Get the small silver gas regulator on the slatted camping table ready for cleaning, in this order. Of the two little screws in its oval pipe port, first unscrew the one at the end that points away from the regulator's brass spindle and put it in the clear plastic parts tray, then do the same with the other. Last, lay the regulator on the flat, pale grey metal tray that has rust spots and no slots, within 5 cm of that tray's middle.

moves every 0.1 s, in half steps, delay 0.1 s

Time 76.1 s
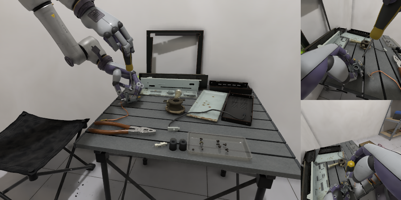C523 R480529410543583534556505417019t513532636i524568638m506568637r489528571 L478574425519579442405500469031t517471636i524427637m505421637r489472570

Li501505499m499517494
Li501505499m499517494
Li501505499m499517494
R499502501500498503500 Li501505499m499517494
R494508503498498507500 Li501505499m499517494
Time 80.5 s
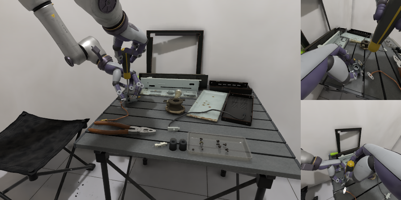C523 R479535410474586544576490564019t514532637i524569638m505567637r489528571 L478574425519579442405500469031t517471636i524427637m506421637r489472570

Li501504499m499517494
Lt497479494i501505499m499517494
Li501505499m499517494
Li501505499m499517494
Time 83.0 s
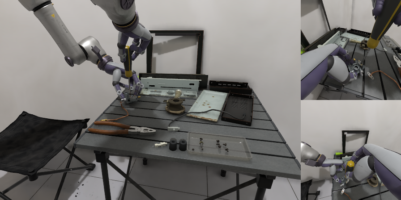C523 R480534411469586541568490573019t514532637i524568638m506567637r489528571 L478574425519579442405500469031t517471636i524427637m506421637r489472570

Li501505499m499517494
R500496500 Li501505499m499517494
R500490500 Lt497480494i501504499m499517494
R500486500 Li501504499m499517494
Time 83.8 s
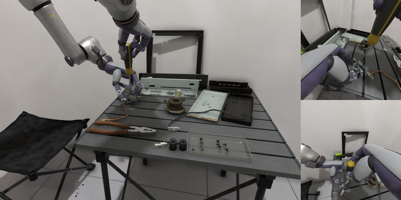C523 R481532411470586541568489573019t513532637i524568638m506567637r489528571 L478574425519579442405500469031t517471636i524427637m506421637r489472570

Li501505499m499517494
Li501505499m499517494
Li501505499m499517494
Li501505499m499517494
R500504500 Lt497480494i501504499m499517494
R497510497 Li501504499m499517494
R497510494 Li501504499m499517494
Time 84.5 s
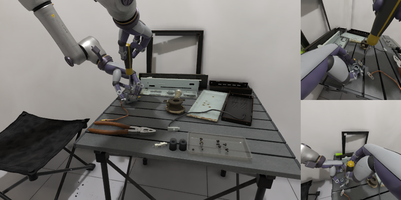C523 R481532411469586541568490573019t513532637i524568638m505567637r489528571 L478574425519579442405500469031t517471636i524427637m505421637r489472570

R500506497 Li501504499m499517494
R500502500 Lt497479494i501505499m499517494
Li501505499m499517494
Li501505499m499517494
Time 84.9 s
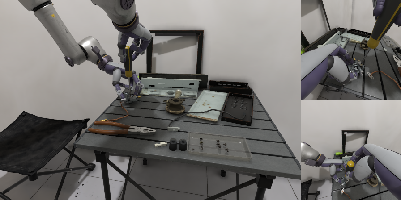C523 R480534410469586541568490573019t513532637i524568638m505567637r489528571 L478574425519579442405500469031t517471636i524427637m505421637r489472570

Li501505499m499517494
R500500500 Li501505499m499517494
R500504500 Li501504499m499517494
R500508500 Li501504499m499517494
R500508500 Lt496480494i501504499m499517494
Li501504499m499517494
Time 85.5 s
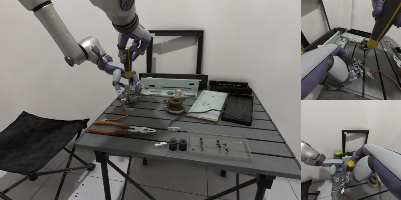C523 R480534411470586541568489573019t513532637i524568638m505567637r489528571 L478574425519579442405500469031t517471636i524427637m506421637r489472570

Li501504499m499517494
Li501504499m499517494
Li501505499m499517494
R500506500500492500500 Lt496479494i501505499m499517494
R501506501499476499500 Li501505499m499517494
R501504501499460496500 Li501504499m499517494
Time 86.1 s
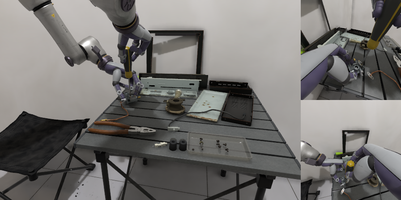C523 R480535411469586540566489574019t514532637i524568638m506567637r489528571 L478574425519579442405500469031t517471636i524427637m505421637r489472570

R503504503499450496500 Lt496480494i501504499m499517494
R504504504499444496500 Li501504499m499517494
R506504503500444494500 Li501504499m499517494
R501504501500450494500 Li501504499m499517494
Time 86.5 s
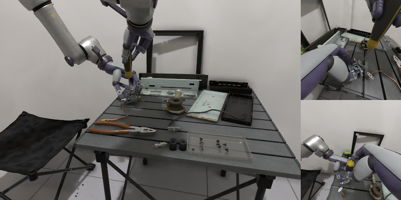C523 R481534411460588527536488593019t515532637i524569638m506567637r489528571 L478574425519579442405500469031t517471636i524427637m506421637r489472570

R501504504499456496500 Li501504499m499517494
R504504502499470499500 Li501504499m499517494
R500506497500488500500 Li501504499m499517494
Rt498516495 Li501504499m499517494
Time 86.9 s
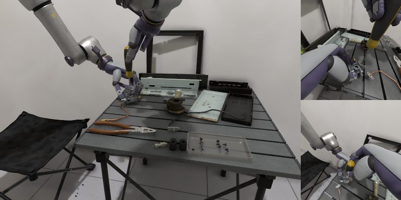C523 R481534411457589512505489599019t515532637i524569638m506567637r489528571 L478574425519579442405500469031t517471636i524427637m506421637r489472570

Li501504499m499517494
R500504500 Li501504499m499517494
R501504504500486500500 Lt496479494i501504499m499517494
R500502506500470497500 Li501504499m499517494
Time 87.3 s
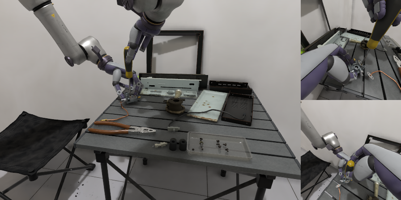C523 R481535411457589512504488599019t514532637i524568638m505567637r489528571 L478574425519579442405500469031t517471636i524427637m506421637r489472570

R500502503502460496500 Li501504499m499517494
R500502506500456497500 Li501504499m499517494
R500504503499454496500 Li501504499m499517494
R500504503499452496500 Li501504499m499517494
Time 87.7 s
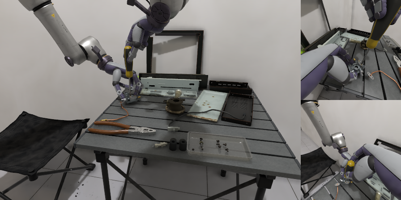C523 R481534412458591501476488596019t514532637i524569638m506567637r489528571 L478574425519579442405500469031t517471636i524427637m505421637r489472570

R500504503499452496500 Li501505499m499517494
R499504501497462497500 Li501505499m499517494
R499504499 Li501505500m499517494
R497504497500494500500 Li501504499m499517494
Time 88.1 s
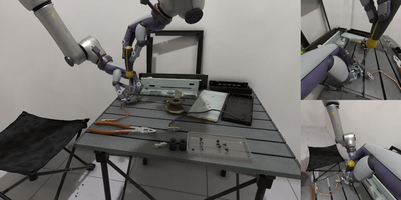C523 R481534412463592487446491584019t514532637i524569638m505567637r489528571 L478574425519579442405500469031t517471636i524427637m505421637r489472570

R499504499500498500500 Li501504499m499517494
Lt496481494i501504499m499516494
Lt496481495i501504499m499516494
R499500499 Li501504499m499516494
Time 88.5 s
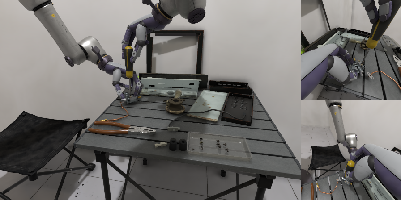C523 R481535412464592486444491582019t514532637i524568638m506567637r489528571 L478574425519579442405500469031t517471636i524427637m506421637r489472570

R497490500 Li501504499m499516494
R499488501 Li501504499m499516494
Li501503499m499516494
Li501503499m499516494
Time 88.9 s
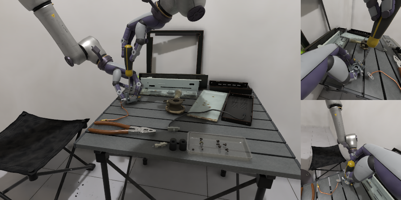C523 R481533412464592486444491582019t513532637i524568638m505567637r489528571 L478574425519579442405500469031t517471636i524427637m505421637r489472570

R500498500 Li501503499m499516494
Lt496480494i501504499m499516494
Lt496479494i501504500m499517494
R500498503500510500500 Li501505500m499517494
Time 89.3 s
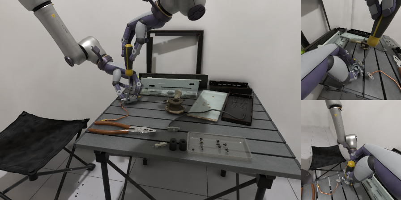C523 R481533412464592486444491582019t513532637i524568638m506567637r489528571 L478574425519579442405500469031t517471636i524427636m505421637r489472570

R496496501501528499500 Li501505500m499517494
R492494497503540497500 Li501504499m499517494
R495494494501542499500 Lt496481495i501503499m499516494
R499498496500540500500 Lt496483495i501503499m499515495
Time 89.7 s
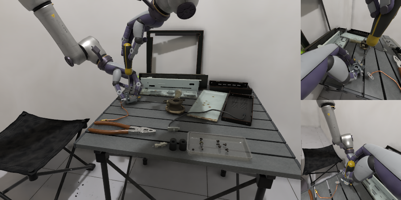C523 R480532412462592493459490591019t513532637i524568638m506568637r489528571 L478574425519579441405500469030t517471636i524427637m505421637r489472570

R503500497500540503500 Lt496484495i501502499m499515495
R502502496500538503500 Li501502499m499514495
R500502494500538503500 Li501503500m499515495
R499500496500538503500 Lt496480494i501504499m499516494
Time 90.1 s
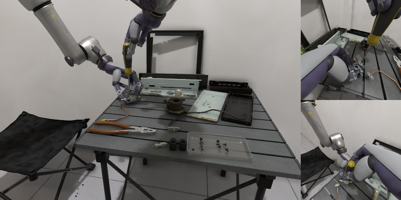C523 R480532412460592505489489599019t512532636i524568638m505568637r489528571 L478574425519579441405500469031t517471636i524427637m505421637r489472570

R499500499500540503500 Lt497476493i501506499m499518493
R500500500500540503500 Li501506498m499518493
R501500499501540504500t501516496i500494498m500491497 Lt497477493i501506498m499518493
R501498501501548504500 Lt497478494i501506499
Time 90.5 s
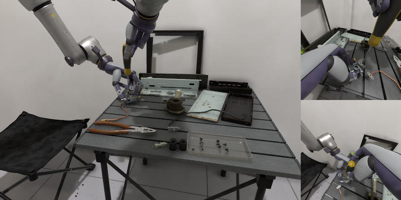C523 R480532411460590517519490598019t512532636i524568638m506568637r489528571 L478574425519579441405500469030t517471636i524427637m505421637r489472570

R499500501501552504500 Li501505499m499517494
R499500501501556504500 Li501506499m499518493
R500500503500564506500 Li501505499m499517494
R496498504500574506500 Lt496479494i501505499m499517494
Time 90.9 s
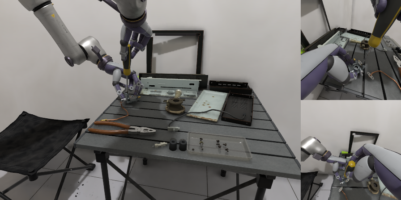C523 R480532411466588532555491583019t512533637i524568638m506568638r489528571 L478574425519579442405500469030t517471636i524427637m505421637r489472570

R496498501501582507500 Lt496480494i501504499m499516494
R494500500501590507500 Lt496481494i501504499m499516494
R496500501501590507500 Lt496482495i501504499m499516494
R494500503501578507500t502516496i500493498m500490496 Li501504499m499516494
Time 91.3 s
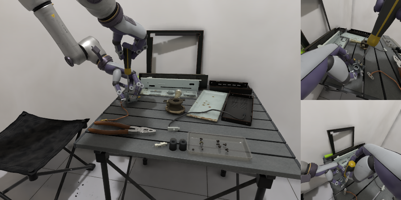C523 R480532411485587548593496537019t512533637i524568638m506568638r489528571 L478574425519579441405500469031t517471636i524427637m505421637r489472570

R494498503501562504500 Lt496481494i501504499m499516494
R497498503501536501500 Li501504499m499516494
R500500503 Li501504499m499516494
Lt497480494i501505499m499517494
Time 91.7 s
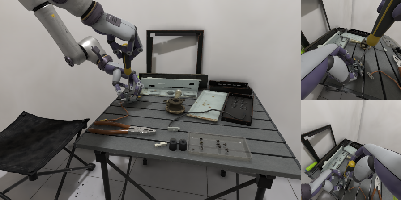C523 R479532410504586551600499493019t513533637i524568638m505568638r489528571 L478574425519579442405500469031t517471636i524427637m505421637r489472570

Lt497479494i501505499m499517494
Lt497478494i501505499m499517494
Li501505499m499517494
Li501505499m499517494
Li501505499m499517494
R501500501 Lt496479494i501505499m499517494
Lt496480494i501505499m499517494
Li501504499m499517494
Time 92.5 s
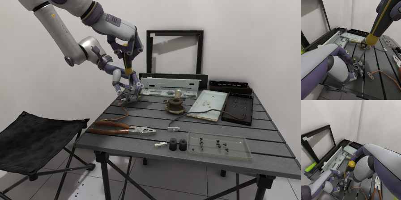C523 R480532411505586551600499492019t513533637i524568638m505568638r489528571 L478574425519579442405500469031t517471636i524427637m505421637r489472570

Li501504499m499516494
R501496507494518503500 Lt496481494i501504499m499516494
R501492516487546506500t503516495i500494498m500490495 Li501504499m499516494
R499494514488572514500 Li501504499m499517494
R494502503495592515500 Lt497479494i501505499m499517494
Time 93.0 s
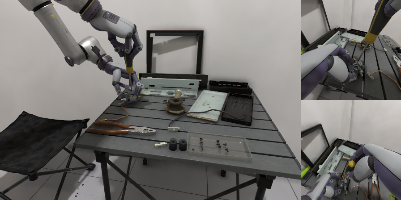C523 R480531412513589544595501469019t514533637i524569638m506568637r489528571 L478574425519579442405500469031t517471636i524427637m506421637r489472570

R493506493501590513500 Li501505499m499517494
R490506492501578510500 Lt497478494i501505499
R497508494501552507500 Li501505499
R499512499500522503500 Li501505499
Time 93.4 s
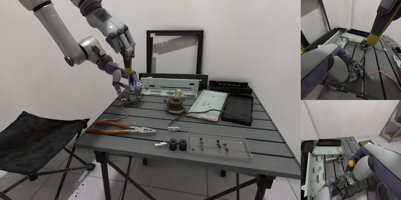C523 R479532411529591530559508420019t515533637i524569638m506567637r489528571 L478574425519579442405500469030t517471636i524427637m505421637r489472570

R503510500 Lt497479494i501505499m499517494
Rt500516496i500492498 Li501505499m499517494
Lt497480494i501505499m499517494
Li501504499m499517494
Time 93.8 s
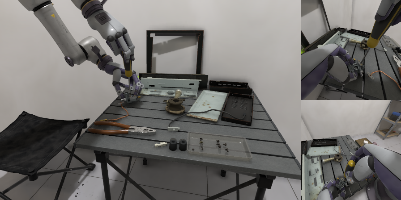C523 R479534411530591529555508417019t515533637i524569638m506567637r489528571 L478574425519579442405500469030t517471636i524427637m506421637r489472570

Li501504499m499517494
Li501504499m499517494
R499500499 Li501504499m499517494
Li501504499m499517494
Li501504499
Rt499516495i500493498m500491496 Li501504499
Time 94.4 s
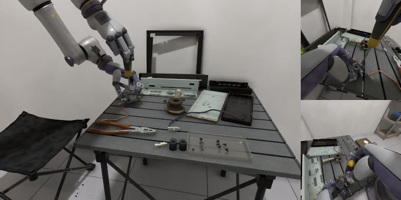C523 R479534410530591529555508417019t515532637i524569638m506567637r489528571 L478574425519579442405500469031t517471636i524427637m506421637r489472570

Li501504499
Li501505499m499517493
R501502499 Li501505499m499517493
Lt497479494i501505499m499517493
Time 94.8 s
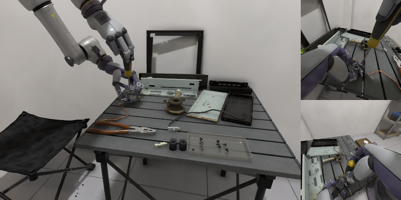C523 R479534410530591529555508417019t514533637i524569638m505567637r489528571 L478574425519579442405500469031t517471636i524427637m505421637r489472570

R500506500 Li501505499m499517494
R500508500 Li501505499m499517494
R500508500 Li501505499m499517494
Li501504499m499517494
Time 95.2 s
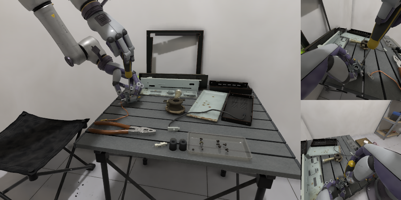C523 R480535410530591529555508417019t514533637i524569638m505567637r489528571 L478574425519579442405500469030t517471636i524427637m505421637r489472570

Lt496480494i501504499m499517494
Li501504499m499517494
Li501504499m499517494
R501504499500488500500 Li501504499m499517494
R501504499500470497500 Li501504499m499517494
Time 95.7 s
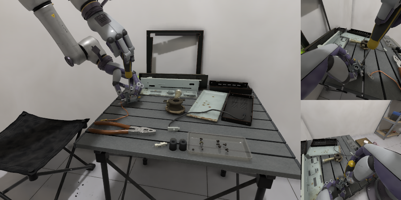C523 R479535410530591529555508417019t514533637i524569638m505567637r489528571 L478574425519579442405500469030t517471636i524427637m506421637r489472570

R501504499499446493500 Li501504499m499517494
R503504500498422491500 Li501504499m499517494
R508502500498408491500 Li501504499m499517494
R509502498499404490500 Li501504499m499517494
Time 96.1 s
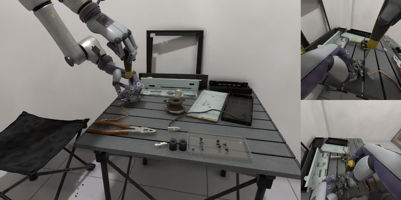C523 R480535411521590538583505444019t514532637i524569638m506567637r489528571 L478574425519579442405500469030t517471636i524427637m505421637r489472570

R504502499498402489500 Li501504499m499517494
R501502501498402489500 Li501504499m499517494
R503502503498402489500 Li501504499m499517494
R503502506496404490500 Li501504499m499517494
